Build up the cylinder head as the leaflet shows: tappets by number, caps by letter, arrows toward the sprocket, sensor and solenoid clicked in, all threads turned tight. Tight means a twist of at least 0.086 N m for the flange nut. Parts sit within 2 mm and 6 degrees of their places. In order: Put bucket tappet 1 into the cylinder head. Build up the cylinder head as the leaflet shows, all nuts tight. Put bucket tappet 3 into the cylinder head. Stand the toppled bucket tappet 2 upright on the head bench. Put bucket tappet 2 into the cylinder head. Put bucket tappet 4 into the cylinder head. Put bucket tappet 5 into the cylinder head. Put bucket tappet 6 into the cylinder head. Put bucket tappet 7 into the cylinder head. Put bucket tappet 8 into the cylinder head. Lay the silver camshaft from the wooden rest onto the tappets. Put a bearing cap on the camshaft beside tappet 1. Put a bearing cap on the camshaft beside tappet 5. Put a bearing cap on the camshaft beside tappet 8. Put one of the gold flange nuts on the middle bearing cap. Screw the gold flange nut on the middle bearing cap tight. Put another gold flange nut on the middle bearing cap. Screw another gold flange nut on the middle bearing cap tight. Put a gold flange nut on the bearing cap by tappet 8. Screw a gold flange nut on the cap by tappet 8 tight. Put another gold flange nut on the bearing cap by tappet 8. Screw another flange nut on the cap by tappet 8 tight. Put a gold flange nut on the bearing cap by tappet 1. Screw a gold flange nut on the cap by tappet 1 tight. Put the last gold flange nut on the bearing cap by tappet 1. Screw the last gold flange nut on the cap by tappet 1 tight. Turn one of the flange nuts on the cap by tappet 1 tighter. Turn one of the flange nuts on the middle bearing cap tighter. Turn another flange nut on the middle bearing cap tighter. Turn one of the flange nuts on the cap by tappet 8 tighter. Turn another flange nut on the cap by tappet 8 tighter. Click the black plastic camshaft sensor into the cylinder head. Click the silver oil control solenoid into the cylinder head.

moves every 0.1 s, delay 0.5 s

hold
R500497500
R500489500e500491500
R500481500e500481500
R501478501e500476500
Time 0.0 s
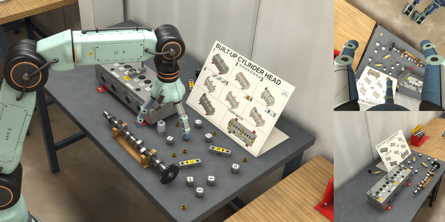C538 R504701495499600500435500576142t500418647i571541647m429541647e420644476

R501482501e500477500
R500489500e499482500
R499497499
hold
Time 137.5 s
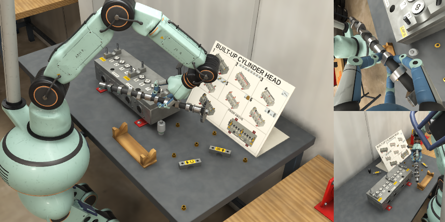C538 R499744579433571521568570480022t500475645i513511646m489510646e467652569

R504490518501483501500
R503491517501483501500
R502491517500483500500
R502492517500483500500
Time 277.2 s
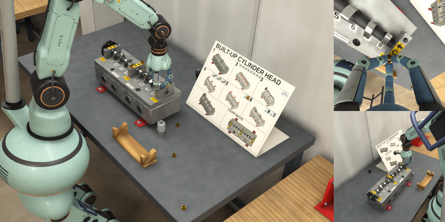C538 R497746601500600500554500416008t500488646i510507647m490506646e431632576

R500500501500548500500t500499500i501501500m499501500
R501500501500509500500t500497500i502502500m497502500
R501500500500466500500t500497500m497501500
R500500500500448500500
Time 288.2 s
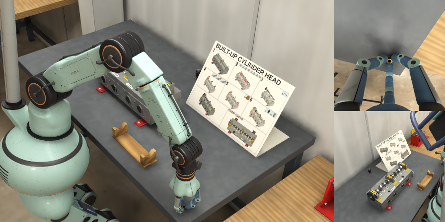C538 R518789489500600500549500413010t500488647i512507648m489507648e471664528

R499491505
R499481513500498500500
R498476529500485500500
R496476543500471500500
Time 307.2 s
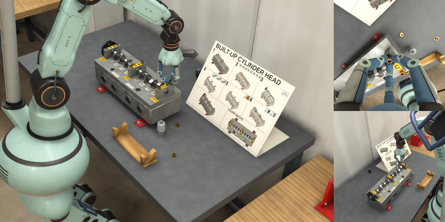C538 R508746610500600500436500423011t500486647i512506647m489507647e440636581

R500500500500446500500
R500500500500444500500
R500500500500445500500
R500500500500444500500
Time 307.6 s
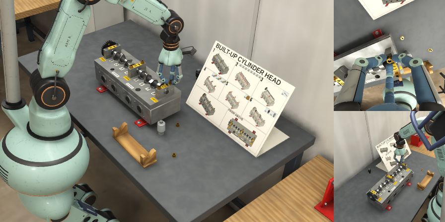C538 R508746610500600500497500400017t500483646i514508646m486509646e441636581

R500500500500445500500
R500500500500444499500
R500500500499445499500
R500500500499446500500
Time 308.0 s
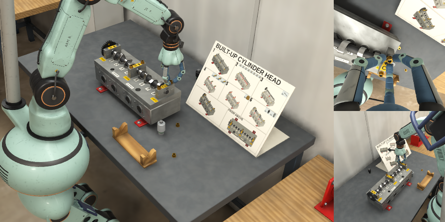C538 R508746610500600500573500431018t500483646i514508646m485509646e441636581

R500500500500445500500
R500500500500444500500
R500500500499445500500
R500500500499446500500
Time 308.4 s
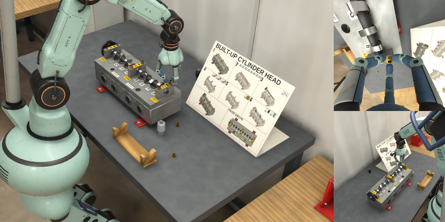C538 R508746610500600500600500508018t500483646i514508646m485509646e440636581

R500500500500445500500
R500500500500444500500
R500500500500444500500
R500500500500445499500
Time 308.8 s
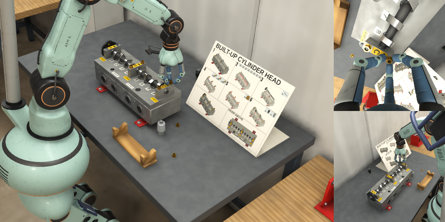C538 R508746610500600500560500580018t500483646i514508646m485509646e441636581

R500500500500445499500
R500500500499444500500
R500500500499445500500t500505500i497498500m504497500
R500500500500445499500
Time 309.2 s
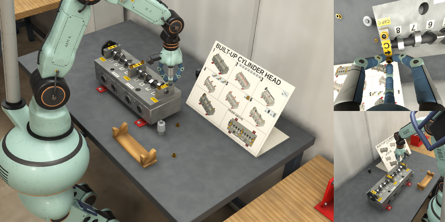C538 R508746610500600500480500598018t500483646i514508646m485509646e441636581

R500500500500448499500t500505500
R500500500500468500500t500499500i496498500m504497500
R500500500500489500500m501500500
Rt500502499i499500500m502499499
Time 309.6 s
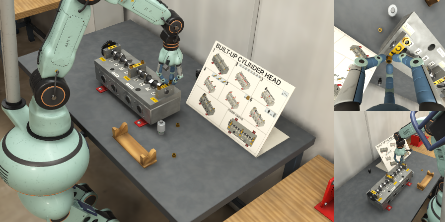C538 R508746610500600500414500551017t500484647i514508646m486509647e441636581

Rt500507498i496497497m506497497
R500500500500504500500t500509497i493496495m509495495
R500500500500523500500
R500500500500544500500i493496496
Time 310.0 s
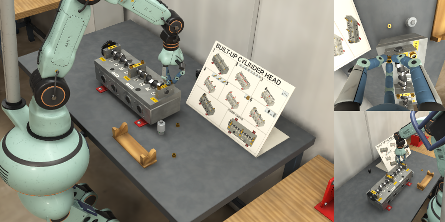C538 R508746610500600500400500503011t500485647i511507647m489506647e441636581

R500500500500554501500i492496496m508495495
R500500500500556501500t500508496i491495495m509494494
R499500500500555500500t500509496i490495495m510493494
R499500500501555500500
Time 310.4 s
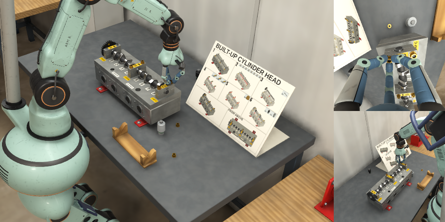C538 R508746610500600500402500518009t500487647i511506646m490506647e440636581

R499500500501556500500
R500499500500554501500t500509495m511494494
R500500500500556501500
R499500500500556500500
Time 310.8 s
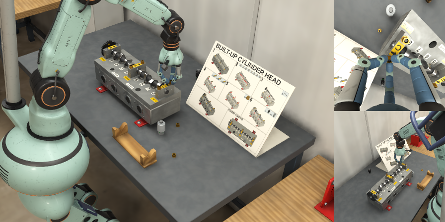C538 R508746610500600500446500584008t500488647i511506646m490506646e441636581

R499499500501555500500
R499500500501556500500
R500500500500556500500
R500500500500555500500
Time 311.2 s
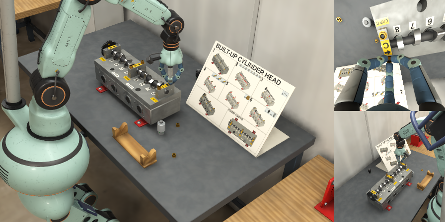C538 R508746610500600500528500596008t500488646i510506646m490506646e441637581

R500500500501554500500
R500499500501555500500
R500499500500555500500
R500500501500554500500t500508496i489496494
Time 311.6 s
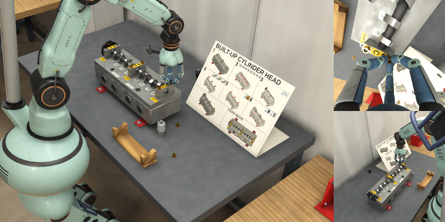C538 R508746610500600500591500542008t500488646i511507646m490507646e441636581

R500500500501555500500
R500500500501556500500
R500500500500555500500
R500500500500555500500
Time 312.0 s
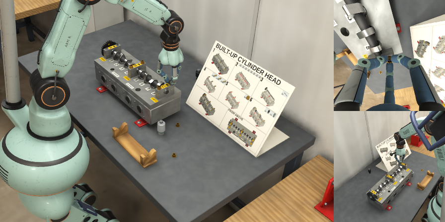C538 R508746610500600500592500460008t500488646i511506646m490507646e441636581

R500500500501555500500
R500499500501555500500t500506497i492496496m508494495
R500499500500556500500t500502499i497499499m503498499
R500500500500547500500t500499500i501501500m499501500
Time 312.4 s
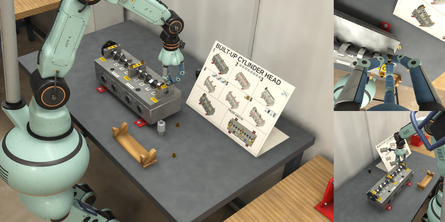C538 R508746610500600500532500405008t500488646i510507646m490507646e441636581

R500500500500509500500t500497500i503502500m497502500
R500500500500467500500t500497500
R500500500500448500500
R500500500500446500500m498501500
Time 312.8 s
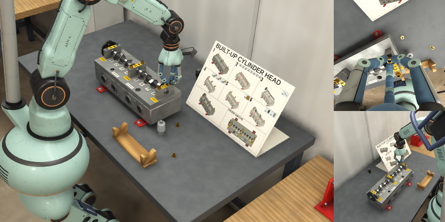C538 R508746610500600500451500413009t500488646i511507646m490506647e441636581

R500500500500445500500t500499500i501500500
R500500500499445500500
R500500500499444500500t500499500m499500500
R500500500500445500500
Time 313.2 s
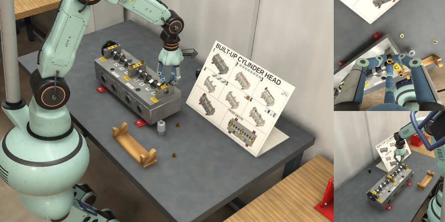C538 R508746610500600500476500403015t500485646i513509646m487508647e441636581

R500500500500444500500
R500500500500444500500
R500500500500445500500
R500500500500444500500
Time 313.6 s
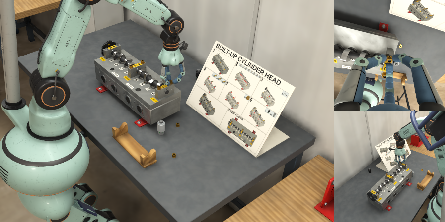C538 R508746610500600499556500417017t500484646i514509646m486509647e441637581

R500500500500445500500
R500500500500445500500
R500500500500445500500
R500500500499445499500
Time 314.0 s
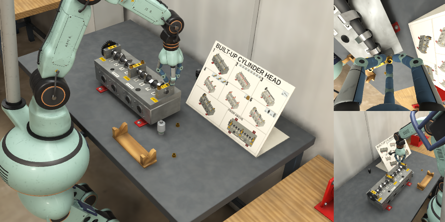C538 R508746610500600500599500487017t500483646i514509646m486509647e441636581

R500500500499445499500
R500500500500444500500
R500500500500445500500
R500500500499445500500
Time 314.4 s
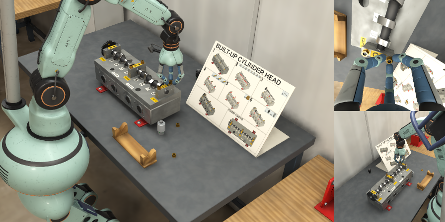C538 R508746610500600500575500566017t500483646i514509646m485509647e441636581

R500500500499444500500
R500500500500445500500
R500500500500446500500
R500500500500446499500t500504500i497498500m504497500
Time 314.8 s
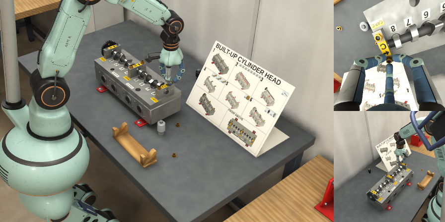C538 R508746610500600500502500600017t500483646i514509646m485509647e441636581

R500500500500445499500
R500500500499448500500t500505500i497498500m504497500
R500500500499468500500t500499500i496498500m505497500
R500500500500489500500t500499500i496498500m501500500
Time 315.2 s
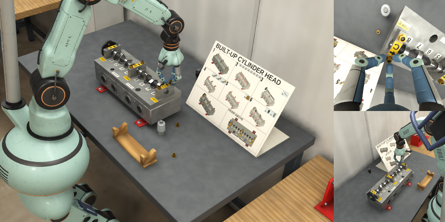C538 R508746610500600500426500568017t500483646i514509646m485509647e441637581

Rt500503499i498498499m504498498
Rt500507497i494496496m508496495
R500500500500504500500t500508497i493496495
R500500500500525500500m508496495
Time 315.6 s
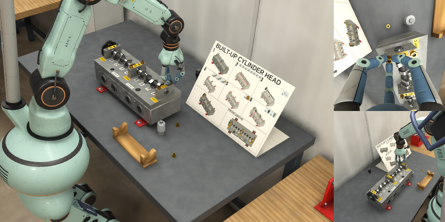C538 R508746610500600499400500505011t500486647i512507647m489506647e441637581

R500500500500547500500
R500500500501557500500i492496496m508495495
R500500500501558500500t500507497i491495495m509494495
R499499499500558500500t500508496i490495494m510494494
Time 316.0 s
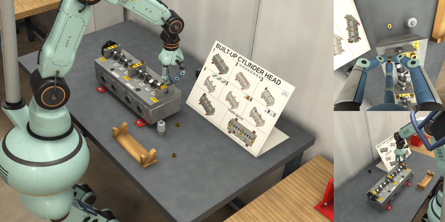C538 R508746610500600500400500506009t500487646i511506646m490506647e441636581

R499499500500559501500i489495494
R499500500501559501500t500508496m511493494
R500500500501558500500
R499499500500558500500
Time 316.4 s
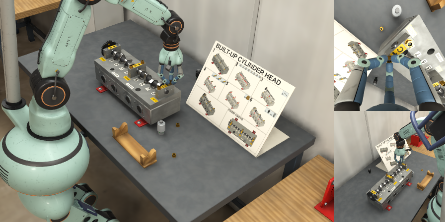C538 R508746610500600500434500575008t500487646i511506646m490506646e441636581

R499499500500560501500
R500500500501558501500
R499500500501559500500
R499499500500560500500
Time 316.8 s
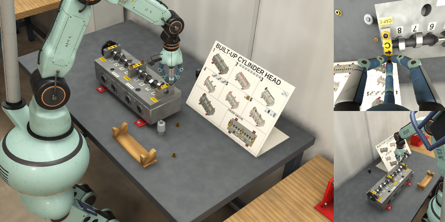C538 R508746610500600500529500596008t500488646i510506646m490506647e441636581

R499499500500559501500
R500500500500559500500
R500500500500560500500
R499499500501559500500
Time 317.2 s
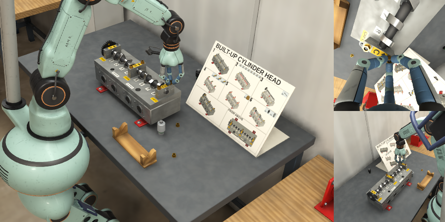C538 R508746610500600500593500537008t500488646i510507646m490506647e441636581

R500499500501558500500t500508496i490496495m511493493
R500500500500559500500
R500500500500559500500
R500499500501558500500
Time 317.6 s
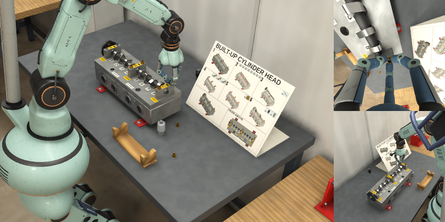C538 R508747610500600499592500460008t500488646i510507646m490506647e441637581

R500499500501556500500
R500500500500535500500
R500499500500512500500
R500499500i488498495m509492494
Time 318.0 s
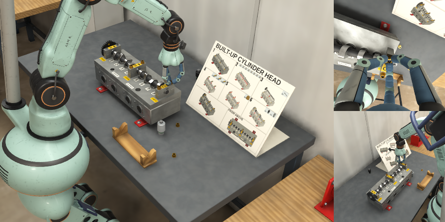C538 R508747610500600500527500404008t500488646i511507646m490506646e441637581

hold
Rt500506497i491498496m507493496
Rt500502499i497499499m502498499
Rt500499500i501500500m499501500
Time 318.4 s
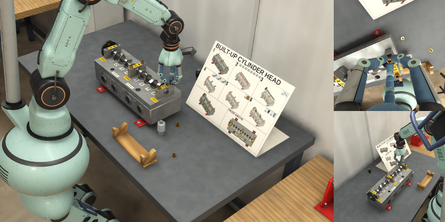C538 R508747610500600500474500403008t500488646i512506646m491507646e441636581

Rt500497500i503501500m497502500
Rt500496500i503502500
hold
Ri501501500m497501500
Ri500501500m497500500
R500498500t500497500i502502500m495501500
R500488498
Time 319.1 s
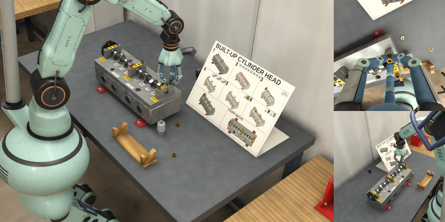C538 R508746610500600500474500403013t500486646i514507647m489509647e441636581

R500479493500499500500
R501490473499493500500
R503506453499486500500
R503522446500481500500
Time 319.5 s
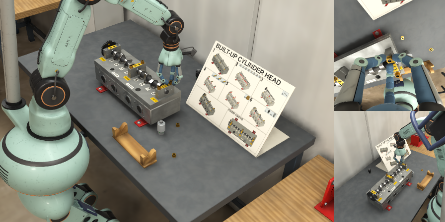C538 R508746610500600500474500403018t500483646i515508647m486509647e441636581

R503532445500478500500
R502537448499478500500
R502539449499478500500
R503540450499479499500
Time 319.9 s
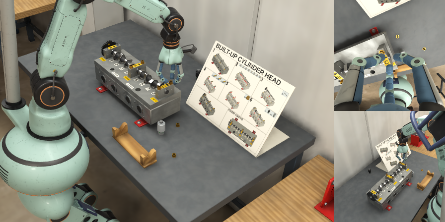C538 R509742599500600500485500401023t500480646i517510647m483510647e438634577

R503542451499481499500
R502544455499484500500
R502542460499488500500
R501534471499493499500
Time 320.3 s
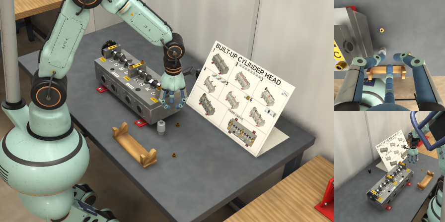C538 R510758576499600501518501402023t500480646i517510647m483510647e445637572

R500524484
R500512494
R500504499
hold
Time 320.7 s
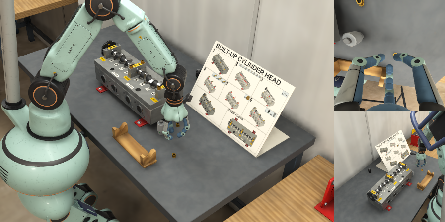C538 R511777556499600501541501409023t500480646i517510647m483510647e459645565

R500500500
R500501500i499499500m501499500
R500507500t500504499i495497498m505497498
R500513500t500499500i499500500m500499500
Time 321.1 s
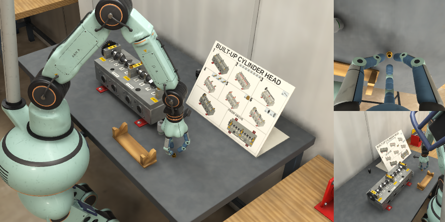C538 R511783552500600500543500410023t500480646i517510647m483510647e464648563

R500514499t500503499i496498498m504497498
R500511499t500499501i502501501m499501501
R500506500m499501501
R500502501i502501501m498501501
hold
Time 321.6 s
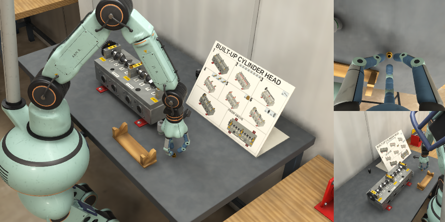C538 R511786551500600500543500410018t500482646i514508646m485509646e466650563

Rt500505500i496498500m504497500
hold
Rt500506500i496498500
Rt500506500i495497500m505498500
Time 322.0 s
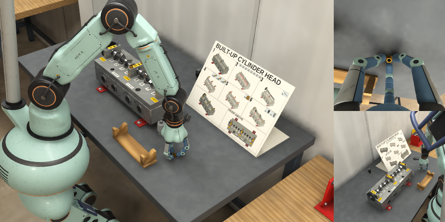C538 R511789551500600500543500410020t500481647i515509646m485509646e468652563

Rt500505500m505498500
Rt500502499i498499499m502499499
Rt500504497i494496496m506496496
Rt500507496i491495494m509494494
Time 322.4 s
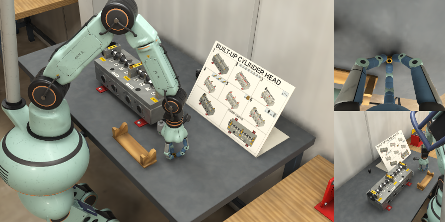C538 R511789551500600500543500410012t500486647i513507647m488507647e468652563

Rt500507496m508495495
hold
hold
R499488500
R497474503i493495496
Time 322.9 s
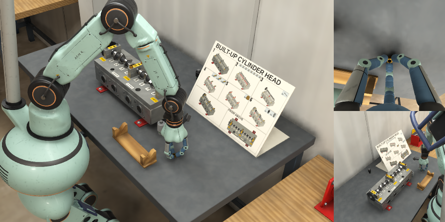C538 R511789551500600500543500410009t500488647i511507647m489506647e468652563

R490461511500497500500
R482455520500491501500
R474456529500480501500
R469463535500469500500
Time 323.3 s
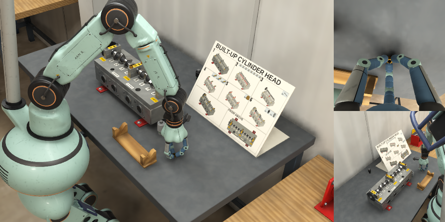C538 R511789551500600500543500410008t500488646i511507646m489506646e466650563

R468470537500461500500
R468475538500457501500
R470479538500456502500
R472483536500456501500
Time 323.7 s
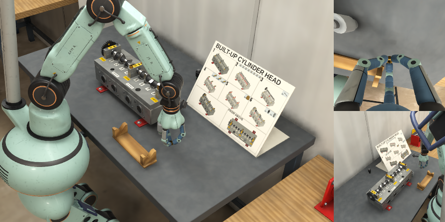C538 R505771558500600500552500415008t500488646i511506646m489506646e449638568

R474486534500455501500
R476487534500455501500
R477489533500456501500
R478490532501455501500
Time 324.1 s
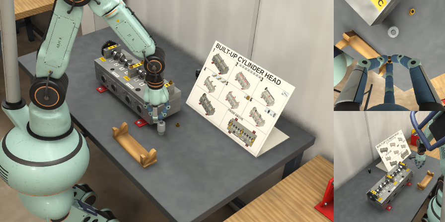C538 R491758574501600500591499458008t500488646i511506646m489506646e430631572

R479491532501456501500
R480492532500457501500
R480492532500456501500
R481492532501455501500
